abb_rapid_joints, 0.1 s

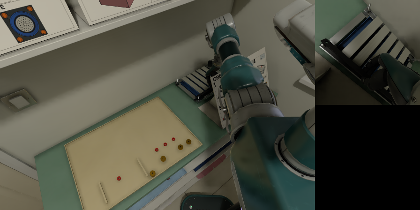R joints -19 99 -95 61 -137 -46 -77, -21 -691 899, -33 42 -84, 61 -59 -54, 10, tips 18 32 124, 24 58 125, 7 56 124, -10 43 56, -22 41 51. Torso joints 811. Base. Camera 259 112 1649, 8 -65 -76, -100 -4 -7
MoveAbsJ [-19.0,98.9,-94.8,61.3,-136.5,-45.6,-77.3], vmax, fine, tool0;
g_MoveTo 10.1;
Set_thumb [17.9,32.3,124.2];
Set_index [23.7,58.5,124.9];
Set_middle [6.8,56.2,124.3];
Set_ring [-9.8,43.0,55.8];
Set_little [-21.5,41.3,51.1];
Set_torso [810.5];
Set_base [0.0,0.0,0.0];

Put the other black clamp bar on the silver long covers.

MoveAbsJ [-19.1,99.1,-94.7,62.1,-136.6,-45.1,-77.3], vmax, fine, tool0;
g_MoveTo 0.0;
Set_thumb [19.4,57.8,114.7];
Set_index [20.7,42.0,118.4];
Set_middle [4.8,42.8,116.8];
Set_ring [-10.2,42.4,56.0];
Set_little [-20.9,40.7,51.6];
Set_base [-0.1,0.1,0.0];
